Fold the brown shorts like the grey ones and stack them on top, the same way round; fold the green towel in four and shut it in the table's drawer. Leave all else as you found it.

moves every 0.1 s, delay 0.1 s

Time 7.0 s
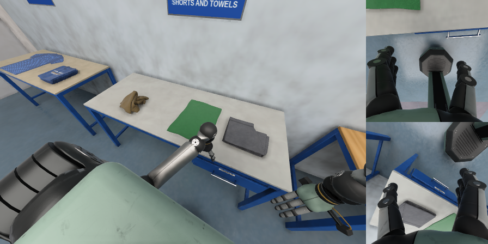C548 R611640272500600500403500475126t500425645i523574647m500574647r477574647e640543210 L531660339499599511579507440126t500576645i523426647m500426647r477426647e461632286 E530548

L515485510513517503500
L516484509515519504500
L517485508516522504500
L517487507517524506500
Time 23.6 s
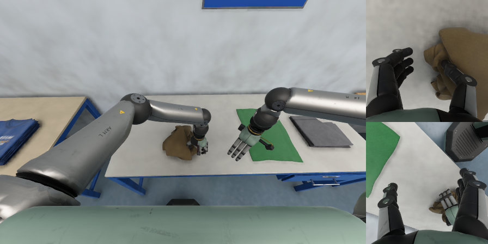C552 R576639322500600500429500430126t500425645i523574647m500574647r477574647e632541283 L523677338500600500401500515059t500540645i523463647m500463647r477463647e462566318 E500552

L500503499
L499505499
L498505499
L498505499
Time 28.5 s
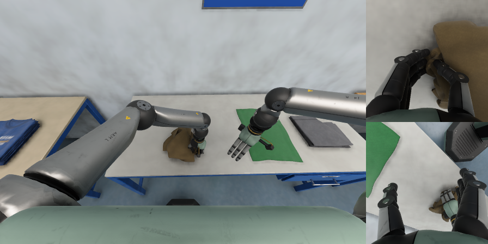C552 R576639323500600500429500430126t500425645i523574647m500574647r477574647e632541284 L523684338499600500401499515012t500522645i523498647m500493648r477498647e465571316 E500552

Lt500472488i500512493m500516492r500512493
Lt500468484i500514492m500519490r500513492
Lt500475487i500510495r500510495
L498501499i500507497m500519491r500508496
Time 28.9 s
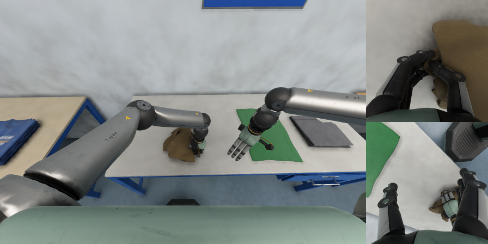C552 R576639323500600500429500430126t500425645i523574647m500574647r477574647e632541283 L523684338499600500401499515000t500510642i523509640m500494647r477505642e465571316 E500552

Li500503499
L499501499r500508496
Lt500480489i500502499m500521490
hold
L498501499r500508496
hold
L498501499m500522490
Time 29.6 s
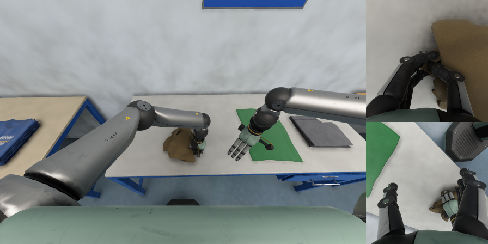C552 R576639323500600500429500430126t500425645i523574647m500574647r477574647e632541284 L523685338500600500401500515000t500508641i523512639m500493648r477505643e465572316 E500552

hold
L498502499
hold
L498501499r500509495
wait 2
L499497499
L499492499
L500489499i500502500
L500486498t500481489m500523489
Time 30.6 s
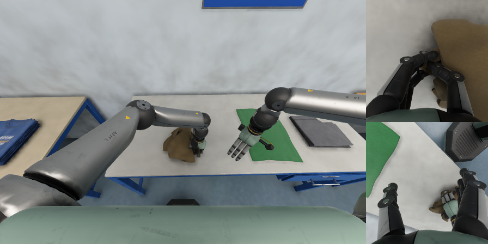C552 R576639322500600500429500430126t500425645i523574647m500574647r477574647e632541283 L523683338499600500401499515000t500508641i523512639m500493649r477506643e465570317 E500552

L500484497
L499483497t500481489
L499482497500501500500i500501499r500507496
L499481496500503500500t500481489
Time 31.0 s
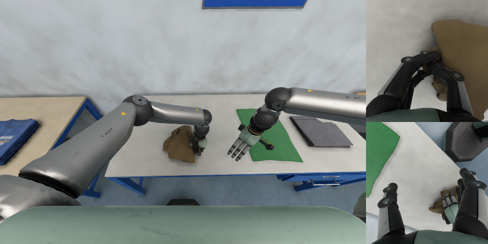C552 R576639322500600500429500430126t500425645i523574647m500574647r477574647e632541283 L524676337500600500401500515000t500508641i523513640m500493649r477508642e462566318 E500552

L499481495500506500500
L498481493500507500500
L497481492500507500500
L496482491500507500500
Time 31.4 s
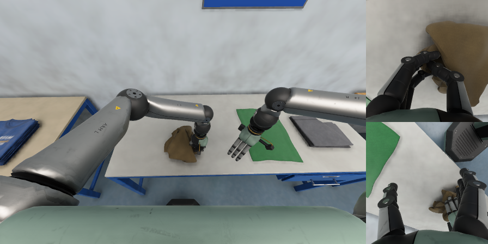C552 R576639322500600500429500430126t500425645i523574647m500574647r477574647e632541283 L523668335500600500403500524000t500507641i523514639m500492649r477508642e459561320 E500552

L496484491500507499500
L496485490500506500500e494487502
L496486490500506500500
L496487490500505500500
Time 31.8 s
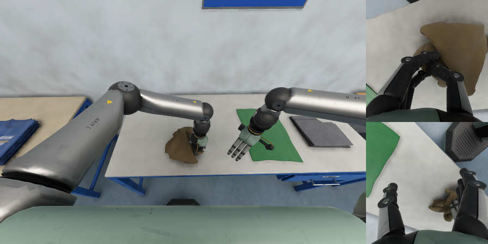C552 R576639322500600500429500430126t500425645i523574647m500574647r477574647e632541283 L522661331500600500406500533000t500507641i523514639m500492649r477509642e457555321 E500552

L496489492500504500500
L496492493500504500500
L497495495
hold
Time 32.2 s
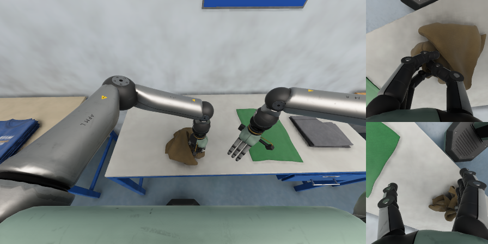C552 R576639322500600500429500430126t500425645i523574647m500574647r477574647e632541283 L521658328501600500408500539000t500507641i523514639m500492649r477509642e454553322 E500552

hold
hold
hold
hold
